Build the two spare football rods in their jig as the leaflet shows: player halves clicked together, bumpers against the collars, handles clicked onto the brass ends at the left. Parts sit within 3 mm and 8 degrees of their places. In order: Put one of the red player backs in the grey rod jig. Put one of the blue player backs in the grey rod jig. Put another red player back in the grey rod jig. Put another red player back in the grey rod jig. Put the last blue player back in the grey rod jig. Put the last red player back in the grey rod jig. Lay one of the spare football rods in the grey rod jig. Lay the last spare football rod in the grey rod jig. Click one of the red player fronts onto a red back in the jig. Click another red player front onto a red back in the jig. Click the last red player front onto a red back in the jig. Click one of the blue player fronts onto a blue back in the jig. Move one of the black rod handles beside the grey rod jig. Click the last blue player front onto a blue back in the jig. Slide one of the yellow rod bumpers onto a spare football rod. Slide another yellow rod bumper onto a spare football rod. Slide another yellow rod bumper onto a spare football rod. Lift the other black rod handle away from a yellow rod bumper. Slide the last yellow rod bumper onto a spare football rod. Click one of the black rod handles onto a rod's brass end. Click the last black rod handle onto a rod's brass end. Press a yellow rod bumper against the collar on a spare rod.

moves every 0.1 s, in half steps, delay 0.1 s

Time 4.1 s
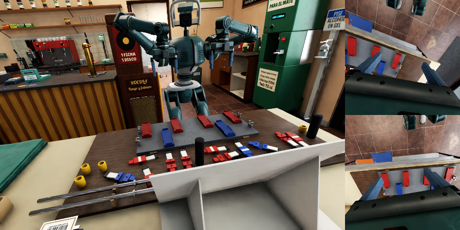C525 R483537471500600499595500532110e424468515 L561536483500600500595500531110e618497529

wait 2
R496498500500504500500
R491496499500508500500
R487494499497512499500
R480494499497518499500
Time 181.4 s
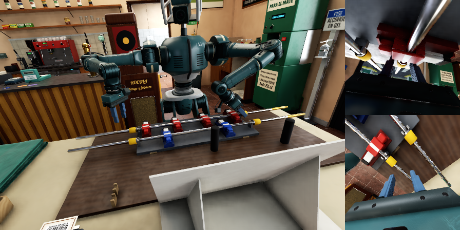C525 R430574412499600499463498407041e384515473 L584593446566574512482500598041e612516456

hold
L500484500e497478499
L499464498499500503500e501454502
L488442485497500520500e523442521
L475434469494500541509e548448542
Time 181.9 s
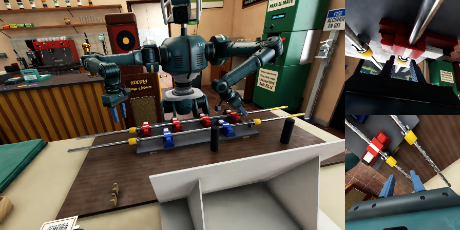C525 R429574412499600499463498407041e384515473 L584588446564576512482500598041e614509457

L458454445489500557500
L442484425487500569500
L438500419487500573500
L439502418486500576500
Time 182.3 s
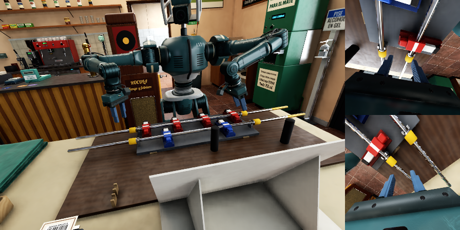C525 R430574412499600499463498407041e384515473 L574580433525597505482500598050e625508466

L441502422486500576500
L443500427486500576500
L443496427486500576500
L445494427485500574500
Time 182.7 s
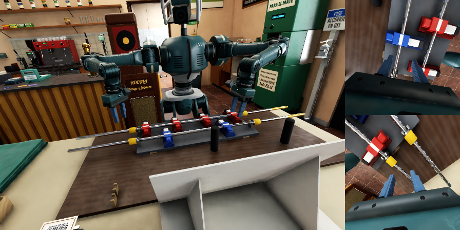C525 R430574412499600499463498407041e384515473 L561579417469595495483499598050e631519473

L445494427485498574500
L444492425488498575500
L443492421487500573500
L442494419486500571500
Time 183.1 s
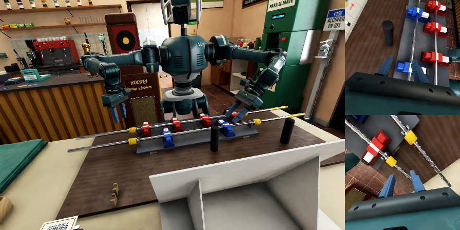C525 R430574412499600499463498407041e384515473 L549577400424564487482499598050e627536472

L449510432489500562500
L460524451490498548500
L469526473495498527500
L475520490
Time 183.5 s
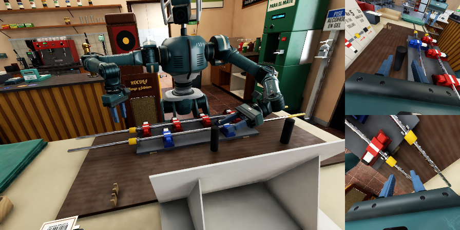C525 R430574412499600499463498407041e384515473 L539579387405528483482500598050e613552467

L484510497
L496506500500500500500
hold
hold
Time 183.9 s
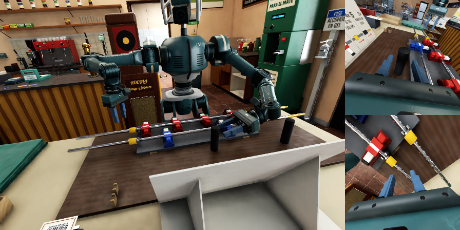C525 R430574412499600499463498407041e384515473 L537580386405526483482500598050e612553466

hold
L489506500
L478510498
L466512496
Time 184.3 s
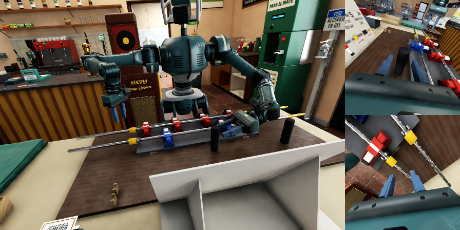C525 R430574412499600499463498407041e384515473 L534581386405526483482500598050e610554466

L466512494
L472510493
L482506496
L491502499
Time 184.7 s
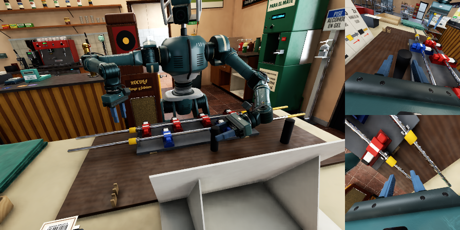C525 R430574412499600499463498407041e384515473 L528583385405526483482500598050e606555464

hold
hold
L500500500500500500460
L500500500500500500460
L500500500500500500460
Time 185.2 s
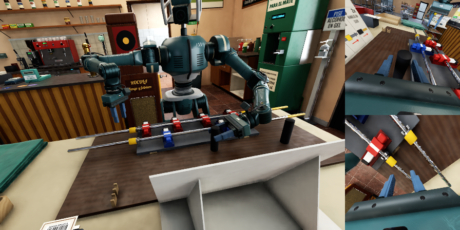C525 R430574412499600499463498407041e384515473 L528583385405526483482500598043e606555464

L500500500500500500461
hold
hold
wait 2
L500482500e509486496
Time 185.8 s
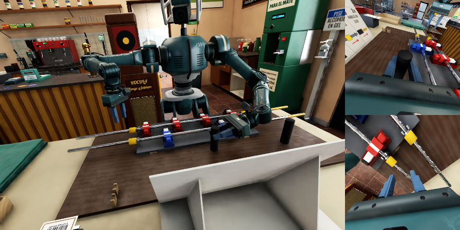C525 R430574412499600499463498407041e384515473 L528583385405526483482500598030e606555464

L504458500
L521428509506496500500
L543412524515494499500
L578436543528488494500
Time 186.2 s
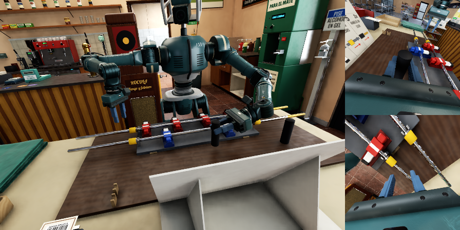C525 R430574412499600499463498407041e384515473 L531573386405527482480497598030e615547466

L605470557542482493500
L617494563549474494500
L620502564553470493500e578444584
L623504565557466492500e570438589
